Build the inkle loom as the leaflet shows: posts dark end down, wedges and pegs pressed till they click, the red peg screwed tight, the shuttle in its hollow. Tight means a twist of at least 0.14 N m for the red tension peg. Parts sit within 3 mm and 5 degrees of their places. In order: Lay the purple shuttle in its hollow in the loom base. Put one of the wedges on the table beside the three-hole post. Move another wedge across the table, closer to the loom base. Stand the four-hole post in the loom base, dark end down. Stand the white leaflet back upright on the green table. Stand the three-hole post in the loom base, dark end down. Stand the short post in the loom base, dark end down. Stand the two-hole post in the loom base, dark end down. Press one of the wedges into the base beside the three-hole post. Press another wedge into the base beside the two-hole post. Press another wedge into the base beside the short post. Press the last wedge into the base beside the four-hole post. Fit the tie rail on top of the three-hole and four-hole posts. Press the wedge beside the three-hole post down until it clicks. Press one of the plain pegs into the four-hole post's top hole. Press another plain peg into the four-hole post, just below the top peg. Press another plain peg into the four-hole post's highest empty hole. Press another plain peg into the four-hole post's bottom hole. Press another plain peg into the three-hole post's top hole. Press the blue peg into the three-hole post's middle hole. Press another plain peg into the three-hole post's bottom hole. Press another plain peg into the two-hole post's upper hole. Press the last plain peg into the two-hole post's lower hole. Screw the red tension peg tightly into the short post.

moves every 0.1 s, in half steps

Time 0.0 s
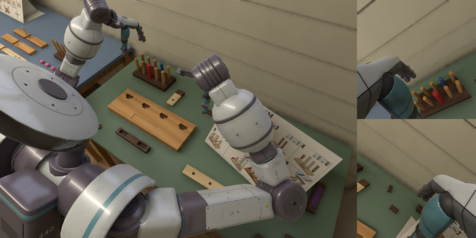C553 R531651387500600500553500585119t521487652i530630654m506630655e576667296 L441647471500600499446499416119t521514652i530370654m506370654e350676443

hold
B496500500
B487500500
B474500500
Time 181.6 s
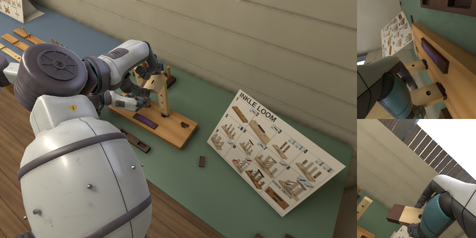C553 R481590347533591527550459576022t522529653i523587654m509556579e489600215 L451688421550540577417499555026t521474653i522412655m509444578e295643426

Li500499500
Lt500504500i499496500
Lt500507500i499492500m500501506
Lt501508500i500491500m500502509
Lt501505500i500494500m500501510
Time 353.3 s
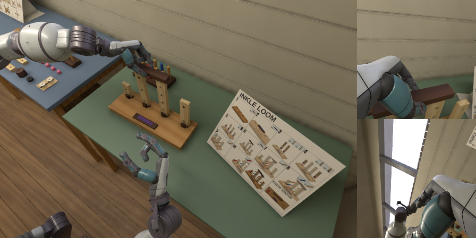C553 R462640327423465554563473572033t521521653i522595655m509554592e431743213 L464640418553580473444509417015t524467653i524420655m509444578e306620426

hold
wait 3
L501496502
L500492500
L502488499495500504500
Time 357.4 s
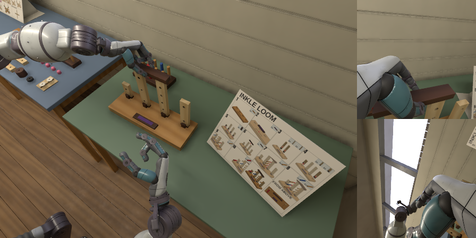C553 R461640327423465554563473572033t521521653i522595655m509554592e431742213 L464640417553580473444509418015t523467653i524420655m509444578e307619426

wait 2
L500498500
L500494500498500501500
L500490500494500502500
L498488501491500505500
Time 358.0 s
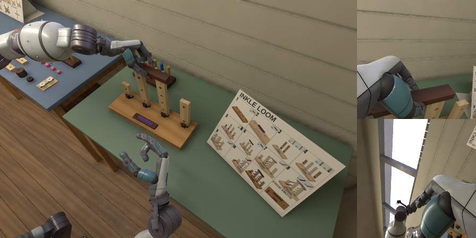C553 R462640327423465554563473572033t521521653i522595655m509554592e431742213 L464639417552580472444508418015t523467653i524420655m509444578e307619426

L496490500491500505500
L496494500491500505500
hold
L500498500
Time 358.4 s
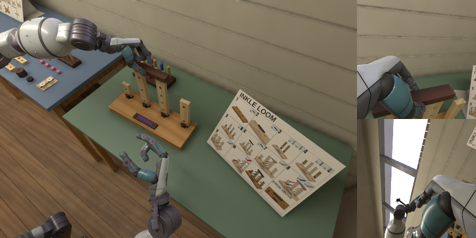C553 R461640327423465554563473572033t521521653i522595655m509554592e431742213 L464638417550580467444501417015t523467653i524420655m509444578e308618426

hold
hold
L497500499507500497500
L494500496518500491500
L491500493526500484500e475508501
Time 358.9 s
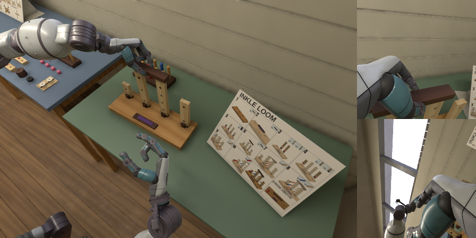C553 R462640327423465554563473572033t521521653i522595655m509554592e431742213 L463638417551581470443505418015t523467653i524420655m509444578e307619426

L492502490529500481500e468508501
L495506491523500483500
L498506494
L499506498
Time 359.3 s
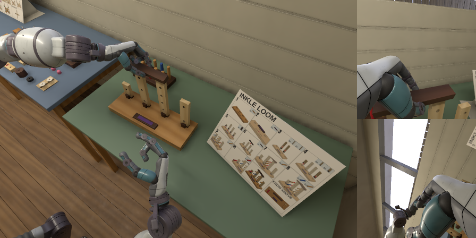C553 R461640327423465554563473572033t521521653i522595655m509554592e431742213 L462639416560578484445525420015t523467653i524420655m509444578e302621426

L502506499
L501504502
L504502505
hold
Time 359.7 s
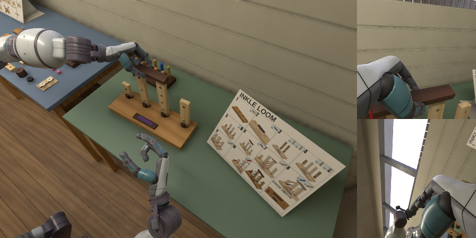C553 R461640327423465554563473572033t521521653i522595655m509554592e431742213 L463639416560578484445525420015t523467653i524420655m509444578e302621426

L504500505
L504500505497500503500
L505502507492500507500
L504502505485500510500
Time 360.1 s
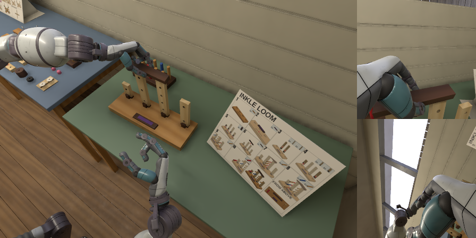C553 R461640327423465554563473572033t521521653i522595655m509554592e431742213 L463640417559579482445523420015t523467653i524420655m509444578e304621426

L502504506481500511500t501472492
L502508506480500514500
L502510506482500513500
L503514501485500510500
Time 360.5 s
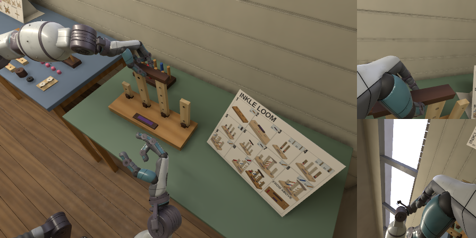C553 R461640327423465554563473572033t521521653i522595655m509554592e431742213 L464640418552580471444506418015t523467653i524420655m509444578e307619426

L500500500505500496500
hold
hold
hold
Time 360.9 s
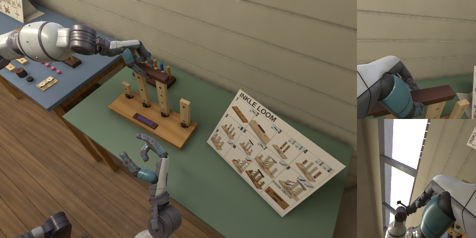C553 R461640327423465554563473572033t521521653i522595655m509554592e431742213 L464640418553580472444509418015t522467653i524420655m509444578e306620426

hold
hold
L500498500
L500494500499500503500
L502490499495500504500
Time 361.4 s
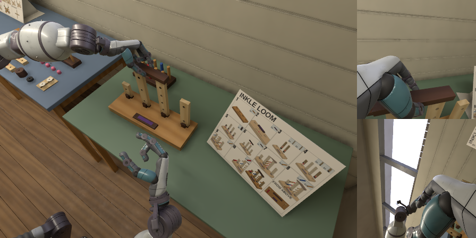C553 R461640327423465554563473572033t521521653i522595655m509554592e431742213 L464639418552581472444508418015t521467653i524420655m509444578e306619426

L501488497491500505500t504472491
L500492496491500505500
L499494498493500505500
L500496500495500504500
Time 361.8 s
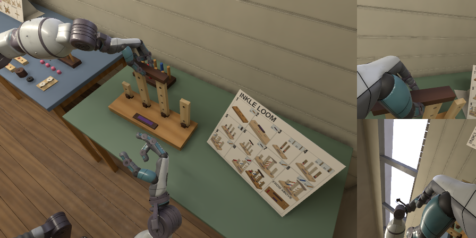C553 R462640327423465554563473572033t521521653i522595655m509554592e431742213 L464638417550581468444502417015t521467653i524420655m509444578e308618426

L500498500
hold
hold
hold
L497500499505498496500
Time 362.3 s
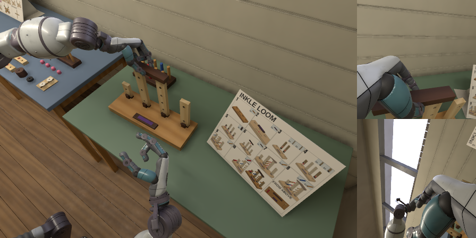C553 R462640327423465554563473572033t521521653i522595655m509554592e431742213 L464638417549581467444501417015t521467653i524420655m509444578e308618426

L496500495512494487500
L495502491518492480500t506472492e477504500
L494502489524494478500e473510502
L495504491522498483500
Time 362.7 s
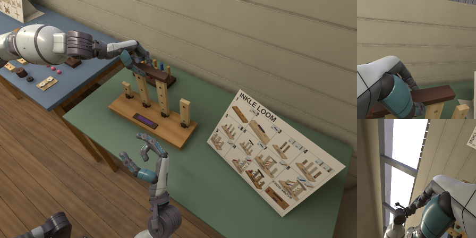C553 R461640327423465554563473572033t521521653i522595655m509554592e431742213 L463638416560578480448519417015t522467653i524420655m509444578e304619426

L496508495
L500508500
hold
L503502501
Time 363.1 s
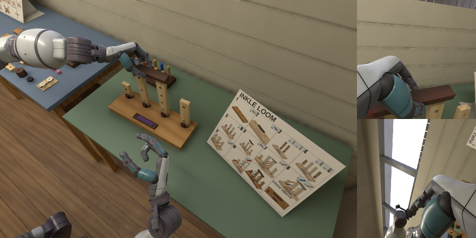C553 R462640327423465554563473572033t521521653i522595655m509554592e431742213 L463639416562577482449522417015t523467653i524420655m509444578e303621426

L501500504
L502500506
L504500505
L504500505497500503500
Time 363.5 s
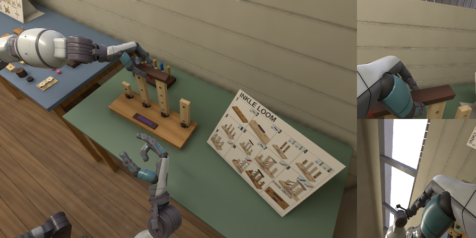C553 R461640327423465554563473572033t521521653i522595655m509554592e431742213 L464640417561577482449522417015t523467653i524420655m509444578e303621426

L504502505492500507500
L504502505485500510500
L502504506481500511500
L502506506482500513500
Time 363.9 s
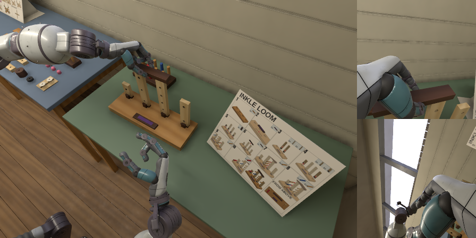C553 R462640327423465554563473572033t521521653i522595655m509554592e431742213 L464640417556579474448509415015t523467653i524420655m509444578e306620426

L502508506482500513500
L503512501485500510500e510490498
L500516500490500508500
L501500502502500499500
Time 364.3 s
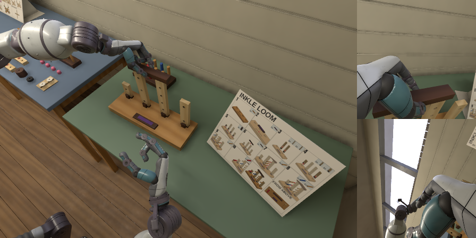C553 R461640327423465554563473572033t521521653i522595655m509554592e431742213 L464640417551579467447499415015t524467654i524420655m509444578e308618426

hold
Lt502471491
hold
hold
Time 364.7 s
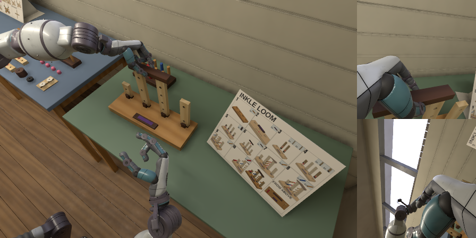C553 R461640327423465554563473572033t521521653i522595655m509554592e431742213 L464640417552579469447501415015t523467653i524420655m509444578e308618426

hold
L500498500
L500494500
L497490499498500501500
L497486499
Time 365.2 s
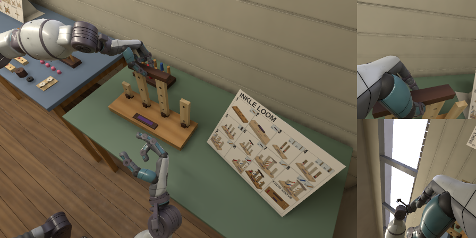C553 R462640327423465554563473572033t521521653i522595655m509554592e431742213 L464639417552579468447501415015t523467653i524420655m509444578e308618426

L497488499497500503500
L497492497495500504500
hold
hold
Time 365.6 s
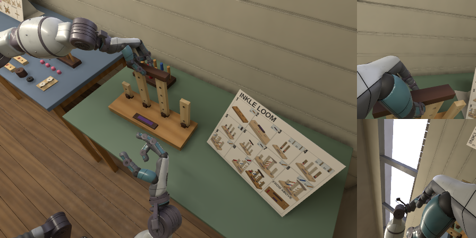C553 R461640327423465554563473572033t521521653i522595655m509554592e431742213 L463638417551579466447498415015t523467653i524420655m509444578e308617425

hold
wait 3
L499500498504502499500
L499500496512504493500
L497500497518504491500
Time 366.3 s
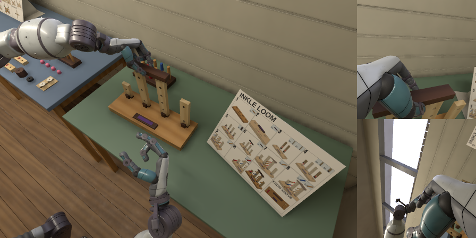C553 R462640327423465554563473572033t521521653i522595655m509554592e431742213 L463638417552580470446504416015t523467653i524420655m509444578e307618426

L495498498520504490500
L496500495522504490500
L495504493527502486500
L496506491522502485500
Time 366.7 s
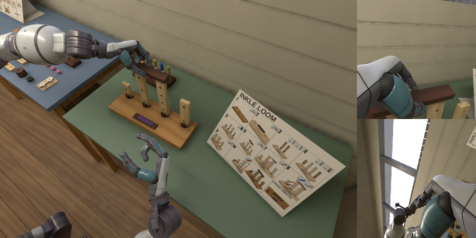C553 R462640327423465554563473572033t521521653i522595655m509554592e431742213 L463638416558579482445522419015t523467653i524420655m509444578e304620426

L496506495
L499506498
hold
L503504501
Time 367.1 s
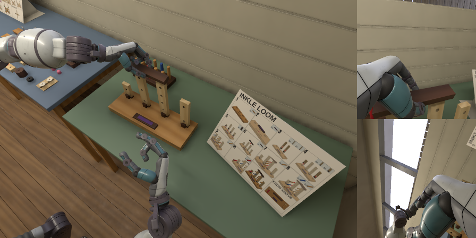C553 R462640327423465554563473572033t521521653i522595655m509554592e431742213 L463639416560578483445525420015t523467653i524420655m509444578e303622426

L504502505
L503500507
L502500506
L504500505496500501500
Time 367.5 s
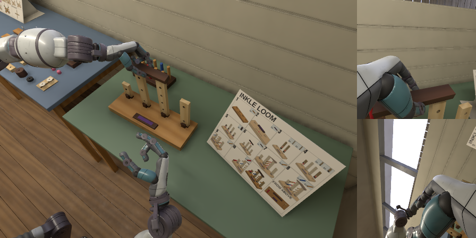C553 R462640327423465554563473572033t521521653i522595655m509554592e431742213 L463640417560578483445525420015t523467653i524420655m509444578e303622426

L504504505491500505500
L504504505485500510500
L502506506482500513500
Re499500498 L504508505480500514500e516484498
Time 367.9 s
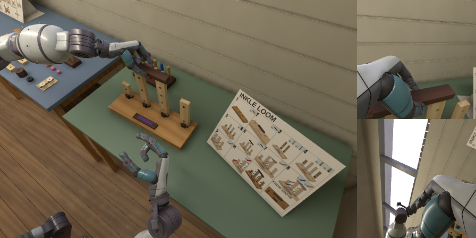C553 R461640327423465554563473572033t521521653i522595655m509554592e431742213 L464640417555580476444514418015t523467653i524420655m509444578e305621426

L504510505482500513500
L500500500502500499500
hold
hold
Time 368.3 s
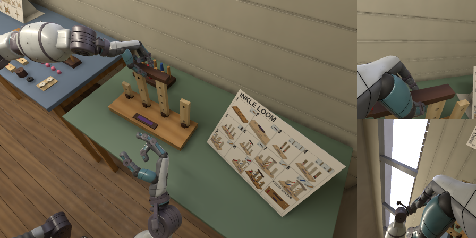C553 R461640327423465554563473572033t521521653i522595655m509554592e431742213 L464640418554580474444511418015t523467653i524420655m509444578e306620426

Lt501472491
hold
hold
L500496500
L500492500498500501500
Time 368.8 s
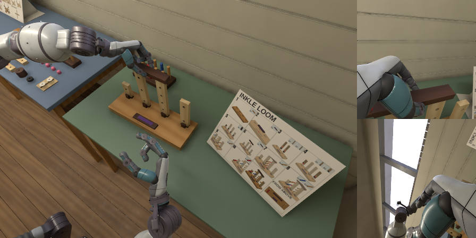C553 R461640327423465554563473572033t521521653i522595655m509554592e431742213 L464640418554580474444511418015t522467653i524420655m509444578e306620426

L500490500493500505500
L502490499488500509500
L502492499488500509500
L501494497491500505500
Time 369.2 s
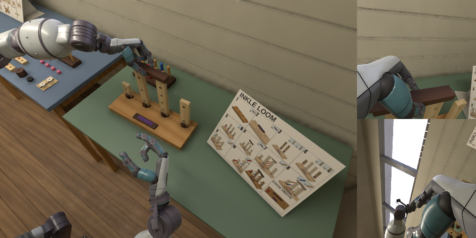C553 R461640327423465554563473572033t521521653i522595655m509554592e431742213 L464638417550581469443503418015t522467653i524420655m509444578e308618426

L498496501495500504500
hold
hold
hold
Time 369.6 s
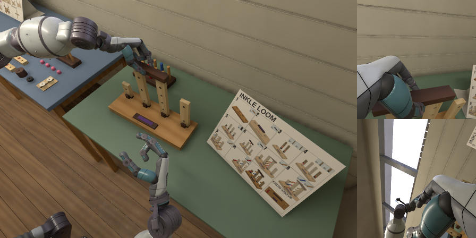C553 R461640327423465554563473572033t521521653i522595655m509554592e431742213 L464638417549581467443500418015t522467653i524420655m509444578e308618426

L499500498501500497500
L498502494509496490500
L495504491518494485500t504472492
L492506490525496480500
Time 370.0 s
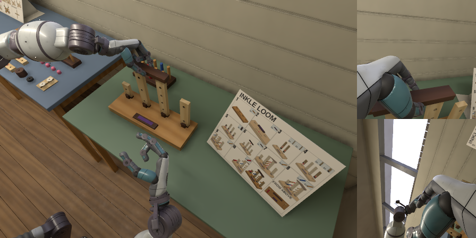C553 R462640327423465554563473572033t521521653i522595655m509554592e431742213 L463638416555579475446511417015t522467653i524420655m509444578e306619426

L492506490527498481500
L495508493517500487500
L499506498
L503506501
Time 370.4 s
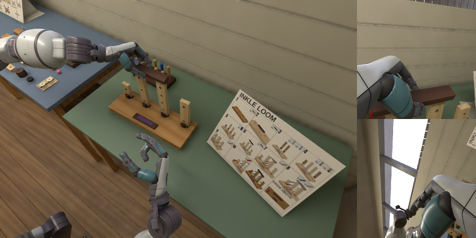C553 R461640327423465554563473572033t521521653i522595655m509554592e431742213 L463639416561577483447523418015t522467653i524420655m509444578e303622426

L503504501500500500500
L503502501
L501500504
L502500506
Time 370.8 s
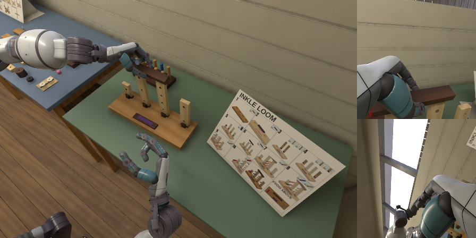C553 R461640327423465554563473572033t521521653i522595655m509554592e431742213 L463640416561577483447523418015t522467653i524420655m509444578e303623426

L504500505
L504502505493500505500e504490500
L504504505488500509500e511488500
L504506505483500511500
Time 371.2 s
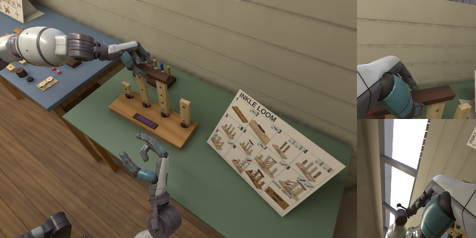C553 R461640327423465554563473572033t521521653i522595655m509554592e431742213 L464640417558578479447517417015t522467653i524420655m509444578e304621426

L504508505480500514500
L503512507480500514500
L500502500504500499500
hold
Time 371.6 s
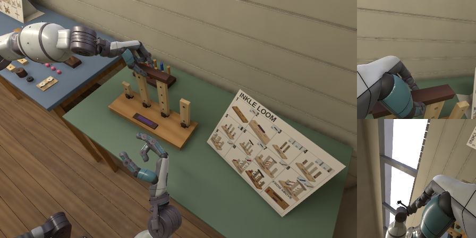C553 R462640327423465554563473572033t521521653i522595655m509554592e431742213 L464640418554579472446508416015t524467654i524420655m509444578e306620426

hold
L502502499499500498500
hold
hold
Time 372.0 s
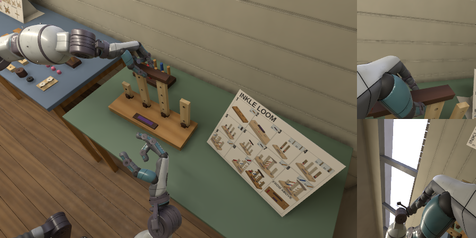C553 R462640327423465554563473572033t521521653i522595655m509554592e431742213 L464640417557578475446512417015t523467654i524420655m509444578e305621426

L500496500499500503500
L501490502497500503500
L501488502492500507500
L501488502486500509500
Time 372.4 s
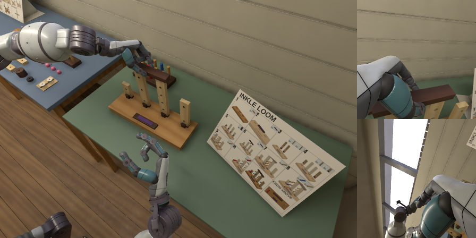C553 R462640327423465554563473572033t521521653i522595655m509554592e431742213 L464639417554579472446507416015t523467653i524420655m509444578e306620426

L500490500486500509500
L500494500490500508500
hold
hold
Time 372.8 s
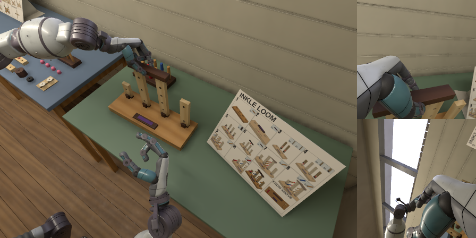C553 R461640327423465554563473572033t521521653i522595655m509554592e431742213 L464638417550580467446499416015t523467653i524420655m509444578e309619426

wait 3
L497500499506502498500
L496500495518504491500e481502501
L493502492528504483500
L492502490531502480500
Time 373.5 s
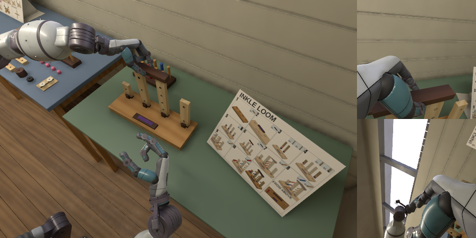C553 R462640327423465554563473572033t521521653i522595655m509554592e431742213 L463638417554580475444511418015t523467653i524420655m509444578e306619426

L495506491523500483500
L498506494
L499508498
L500504500
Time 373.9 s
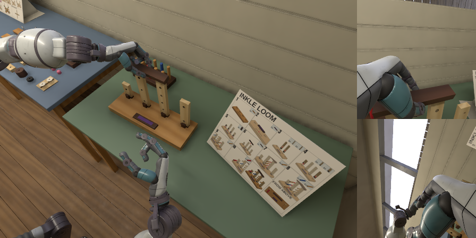C553 R462640327423465554563473572033t521521653i522595655m509554592e431742213 L463639416560578483446524420015t523467653i524420655m509444578e303622426

L501502502
L504500505e503490501
L504500505e502492499
L504500505
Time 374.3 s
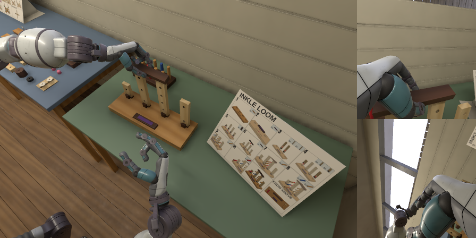C553 R461640327423465554563473572033t521521653i522595655m509554592e431742213 L463639416560578483446524419015t523467653i524420655m509444578e303621426

L502502506497500503500
L502502506492500507500
L504504505485500510500
L504506505481500511500
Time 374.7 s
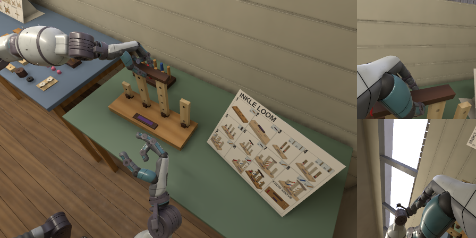C553 R461640327423465554563473572033t521521653i522595655m509554592e431742213 L464640417557579478445517418015t523467653i524420655m509444578e305621426

L504508505480500514500
L504512505482500513500
L503514503487500511500
L500500500502500499500
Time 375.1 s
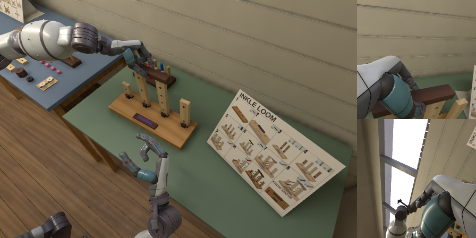C553 R461640327423465554563473572033t521521653i522595655m509554592e431742213 L464640418551580468444503417015t524467653i524420655m509444578e308620426

hold
hold
hold
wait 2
L500498500
